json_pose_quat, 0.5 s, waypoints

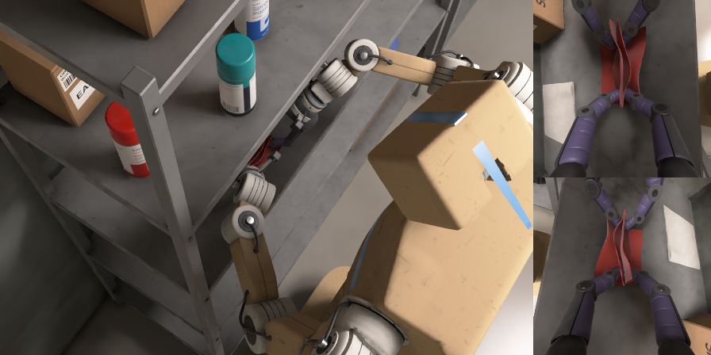R 457 -139 980, 38 60 -70, 88 0 47, 0, tips 0 -6 148, 0 11 148. L 456 -52 982, 42 -43 -80, -88 1 -47, 0, tips 0 8 147, 0 -8 148. Camera 8 523 2578, 23 -34 -91, -83 -56 0
{"right": {"position": [0.457, -0.139, 0.980], "rotation": [0.056, -0.597, -0.704, -0.381], "gripper": 0.000, "thumb": [0.000, -0.006, 0.148], "index": [0.000, 0.011, 0.148]}, "left": {"position": [0.456, -0.052, 0.982], "rotation": [0.016, -0.629, 0.709, -0.318], "gripper": 0.000, "thumb": [0.000, 0.008, 0.147], "index": [0.000, -0.008, 0.148]}}

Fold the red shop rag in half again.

{"right": {"position": [0.461, -0.139, 0.983], "gripper": 0.020, "thumb": [0.000, -0.019, 0.146], "index": [0.000, 0.017, 0.146]}, "left": {"position": [0.448, -0.052, 0.985], "gripper": 0.015, "thumb": [0.000, 0.017, 0.146], "index": [0.000, -0.017, 0.147]}}
